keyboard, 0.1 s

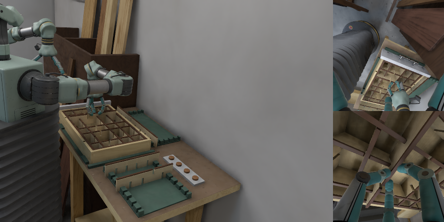R -333 630 1475, 8 99 -13, 55 -16 -82, 21, tips 0 -4 144, 22 15 147, -22 15 147. L -616 451 1578, 1 100 0, 0 0 100, 142, tips 0 109 127, 95 -55 129, -95 -55 129. Base. Camera 715, 4 37 93, 99 -11 0

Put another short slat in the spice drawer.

R> z21 thumb 0 -1 -2 index 2 1 -1 middle -2 1 -1
